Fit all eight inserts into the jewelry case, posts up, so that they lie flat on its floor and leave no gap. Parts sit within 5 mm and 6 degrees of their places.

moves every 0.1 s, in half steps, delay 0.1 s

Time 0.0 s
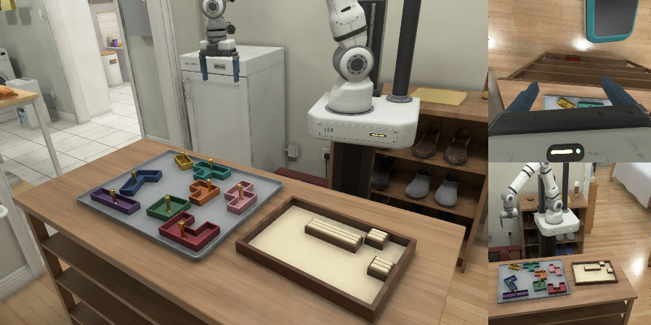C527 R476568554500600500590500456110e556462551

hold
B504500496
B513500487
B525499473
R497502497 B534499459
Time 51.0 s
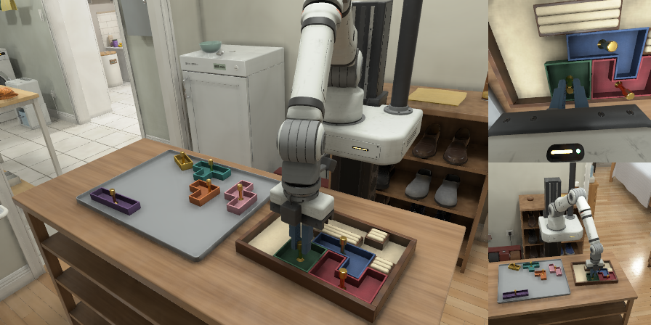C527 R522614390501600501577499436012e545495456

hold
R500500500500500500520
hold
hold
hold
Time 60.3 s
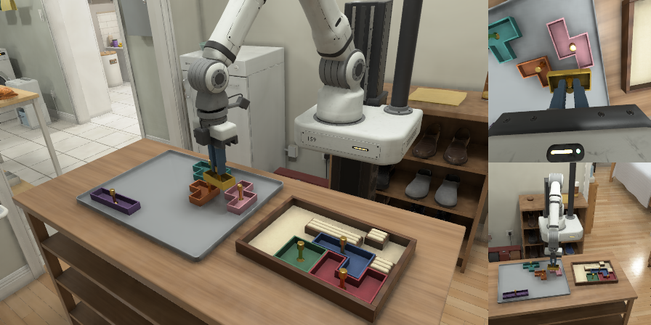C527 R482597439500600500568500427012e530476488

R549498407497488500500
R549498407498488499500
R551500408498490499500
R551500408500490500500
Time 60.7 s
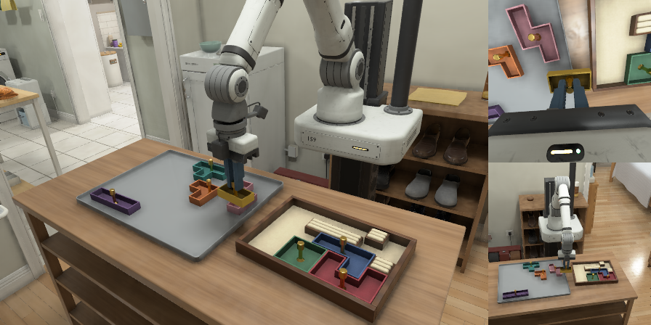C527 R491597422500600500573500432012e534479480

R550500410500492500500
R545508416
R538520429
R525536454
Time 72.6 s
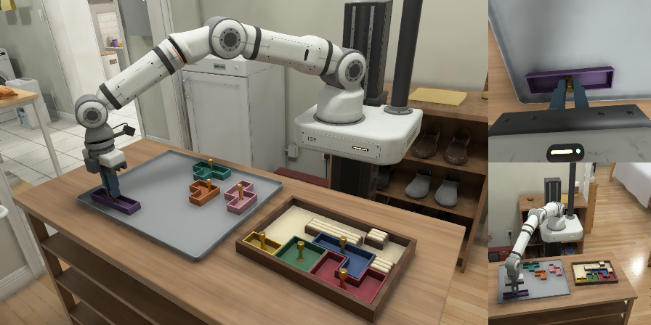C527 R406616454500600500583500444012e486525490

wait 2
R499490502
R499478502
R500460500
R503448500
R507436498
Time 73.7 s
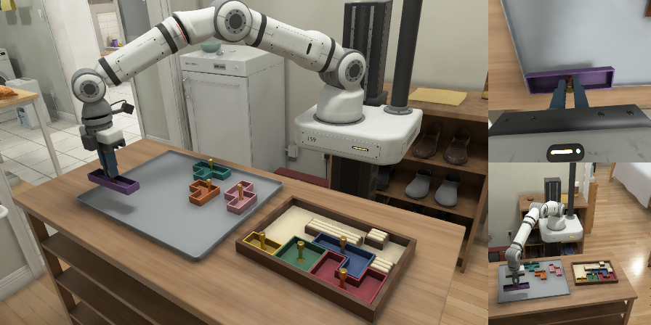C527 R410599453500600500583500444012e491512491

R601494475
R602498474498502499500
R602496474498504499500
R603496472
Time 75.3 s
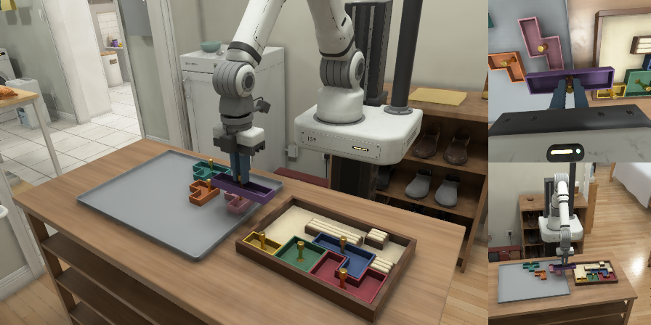C527 R498597430500600499578499438012e540474484

R602498474
R599500474498504499500
R599500474
R600500472
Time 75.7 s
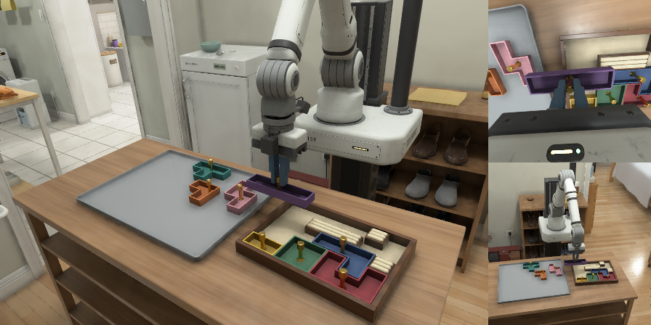C527 R517596425500600499577499437012e548472483

R600502472
R588510476
R570522480
R542536487
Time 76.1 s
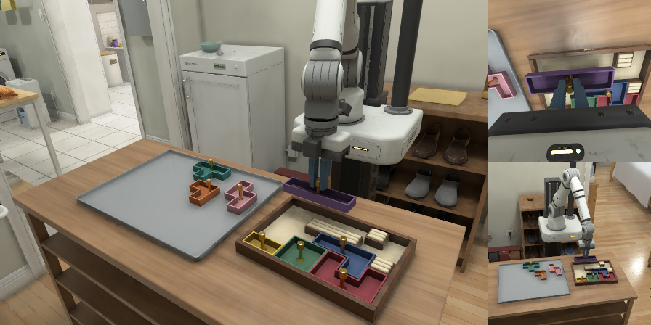C527 R537597419500600499577499436012e557471481

R522544494
R507538500
R502528501
R498514499
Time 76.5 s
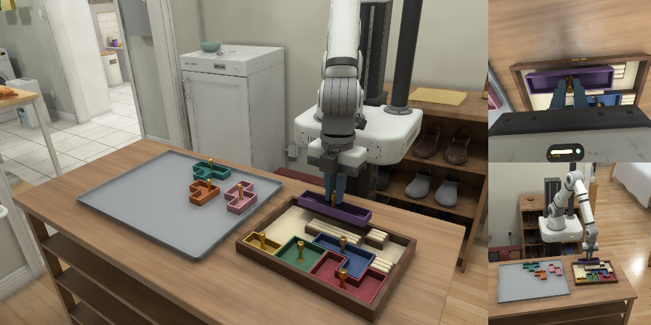C527 R544606418501600499577499436012e558475474

hold
hold
hold
R500500500
R500502500502502501500
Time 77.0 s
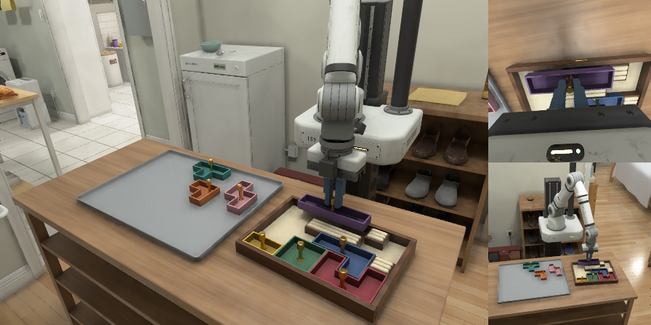C527 R543607418501600499577499436012e558475473

R500504500
R500504500
hold
R502500501
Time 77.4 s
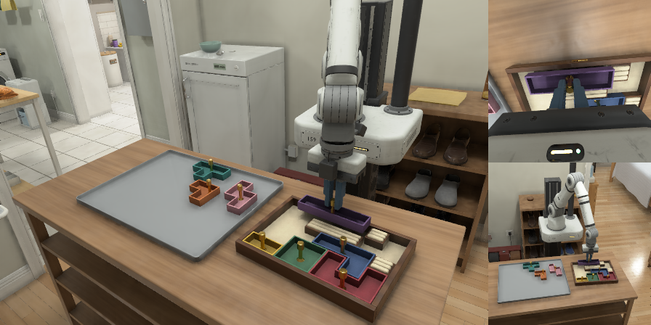C527 R543608418500600500576500436012e558476473

hold
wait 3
R498500499
hold
R500500500
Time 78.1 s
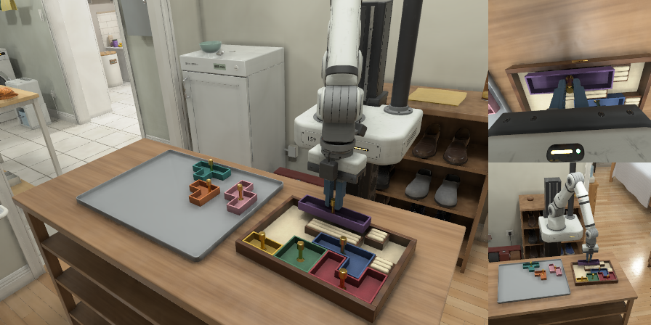C527 R544608418500600500576500436012e558476472

hold
R502502501
hold
R500504500
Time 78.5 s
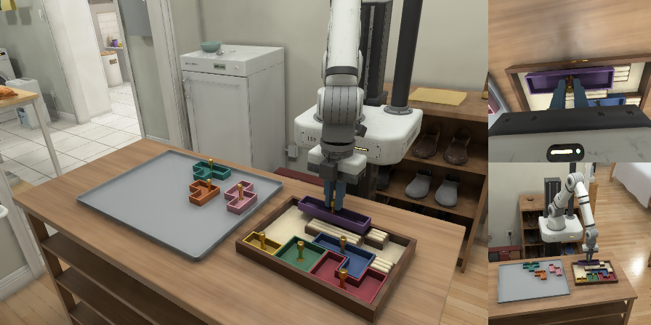C527 R544609418500600500576500436012e558476472

R500504500
R500504500
R500504500
R500506500
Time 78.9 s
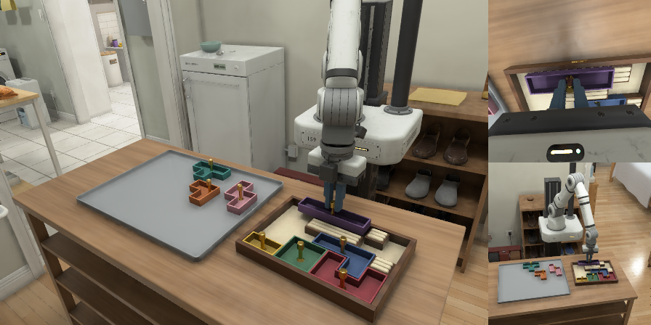C527 R544610418500600500576500436012e557477471

R500508500
R500508500
R500508500
R500508500
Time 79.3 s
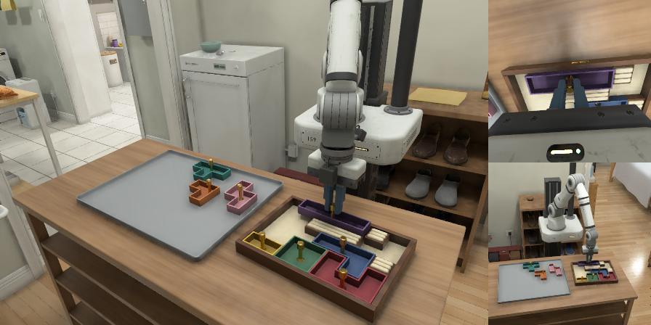C527 R544612417500600500576500436012e557478470

R500506500
R500506500
R500506500
R500504500
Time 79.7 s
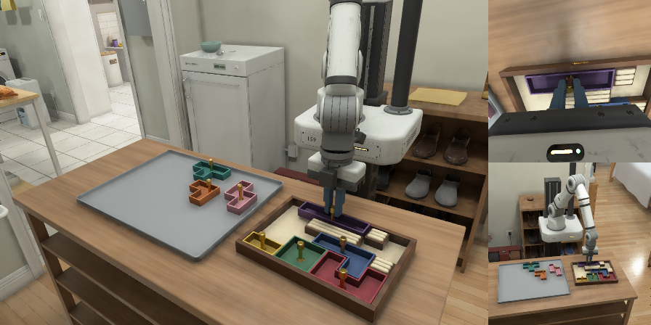C527 R544613417500600500576500436012e557479469

R500502500
R502502501
R502502501
R500502500
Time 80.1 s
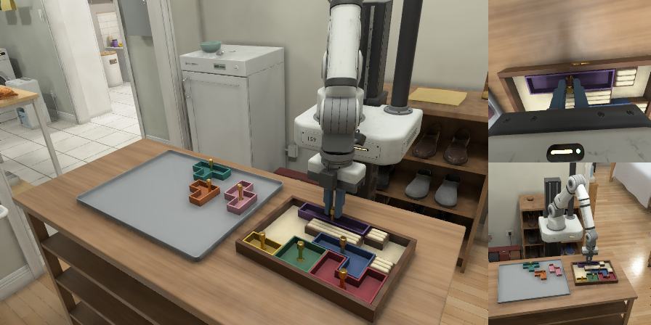C527 R544614417500600500576500436012e557479469

R500502500
R500504500
hold
R500500500
hold
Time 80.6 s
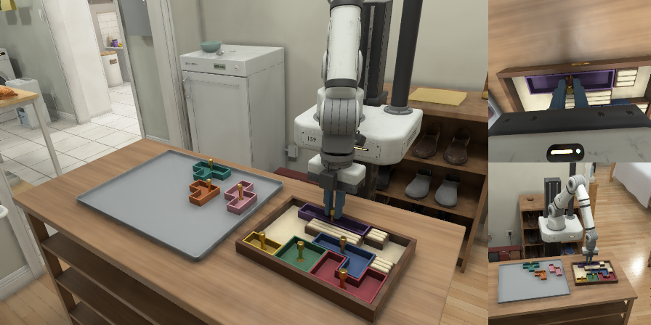C527 R544614417500600500576500436012e557479468

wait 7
R503498500
hold
R504500498
hold
hold
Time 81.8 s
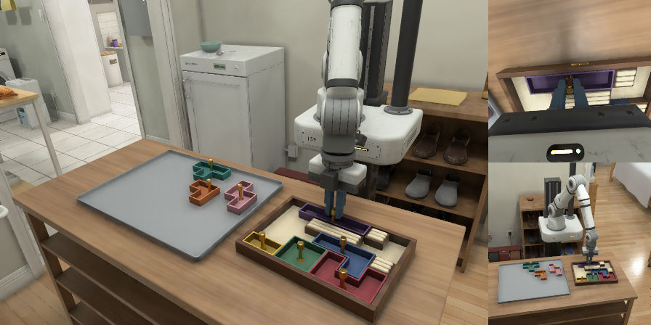C527 R544614417500600500576500436012e557479468

hold
R500500500500500500520
hold
hold
hold
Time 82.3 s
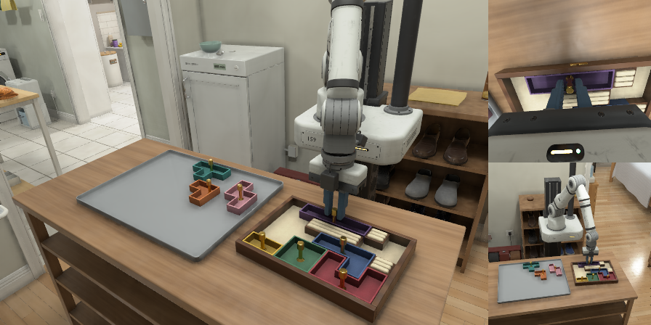C527 R544614417500600500576500436024e557479468

hold
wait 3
R500490500
R500478500
R500464500
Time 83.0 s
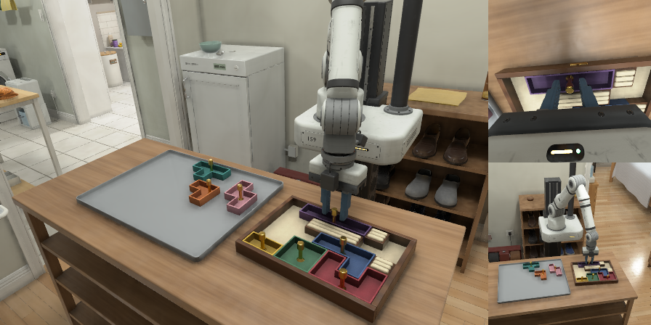C527 R544614417500600500576500436032e557479469

R499454502
R492442507500504500500
R484438515500510500500
R467452535500522500500
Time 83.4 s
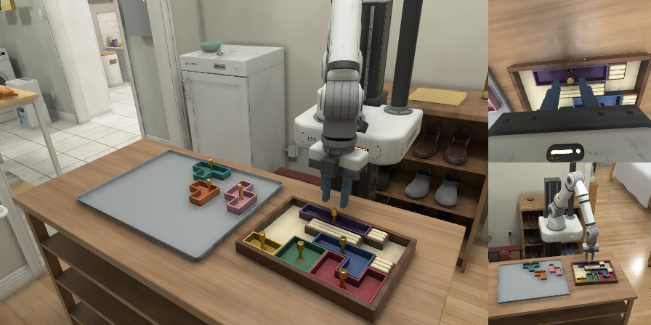C527 R544604417500600500576500435032e558474475

R449474552500532500500
R437490561500538500500
R435496564500538500500
R436498562502538501500
